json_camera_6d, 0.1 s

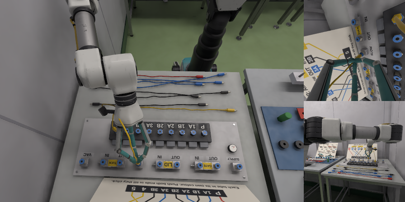R -51 188 525, 9 91 40, 73 -33 60, 0, tips 0 -5 199, 2 3 199, -5 4 200. Base. Camera 654, -1 -43 -90
{"arm": {"position": [-0.051, 0.188, 0.525], "rotation": [-0.682, -0.234, 0.693, 0.726, -0.334, 0.601], "gripper": 0.000, "thumb": [0.000, -0.005, 0.199], "index": [0.002, 0.003, 0.199], "middle": [-0.005, 0.004, 0.200]}, "base": [0.000, 0.000, 0.000]}

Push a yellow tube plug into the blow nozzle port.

{"arm": {"position": [-0.051, 0.188, 0.526], "rotation": [-0.681, -0.233, 0.694, 0.726, -0.333, 0.601], "gripper": 0.012, "thumb": [0.000, 0.008, 0.194], "index": [-0.012, -0.007, 0.192], "middle": [0.011, -0.007, 0.192]}, "base": [0.000, 0.000, 0.000]}
